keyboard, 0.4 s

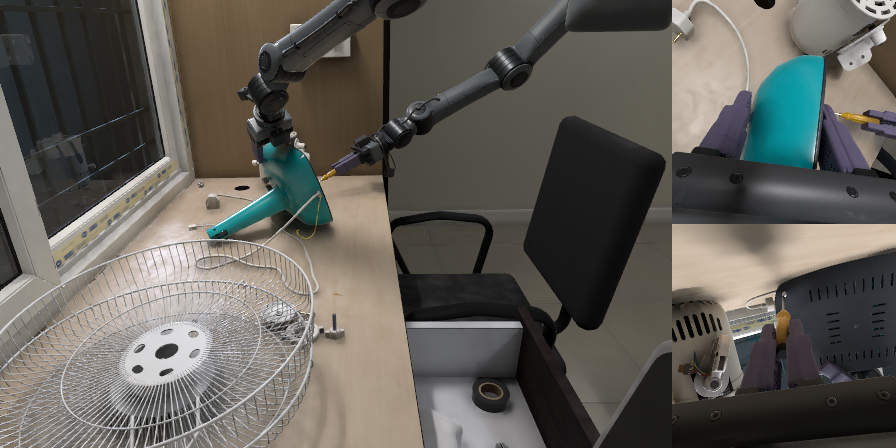R -6 386 1273, -85 37 -38, 38 -7 -92, 12. L -171 295 1144, -11 76 64, 84 -26 47, 60. Base. Camera 461, -1 40 92, 100 3 0

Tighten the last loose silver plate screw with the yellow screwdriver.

R> r1 s2 i41 q19 j18 x12 L> x36
